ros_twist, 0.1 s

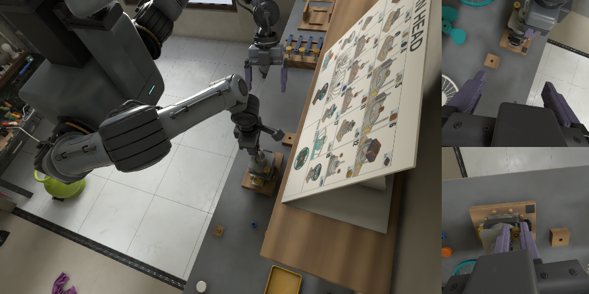R 414 31 104, 0 0 -100, -9 100 0, 17. L 414 191 218, 9 -50 -86, -98 -17 0, 94. Base. Camera 631 -364 907, -34 40 -85, 91 36 -20

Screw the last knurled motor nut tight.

right_twist: {linear: {x: -0.005, y: 0.009, z: 0.000}, angular: {x: 0.00, y: 0.00, z: -1.92}}
right_gripper: {position: 0.000}
left_twist: {linear: {x: 0.000, y: 0.000, z: 0.000}, angular: {x: 0.00, y: 0.00, z: 0.00}}
left_gripper: {position: 0.094}
cmd_vel: {linear: {x: 0.000, y: 0.000}, angular: {z: 0.00}}
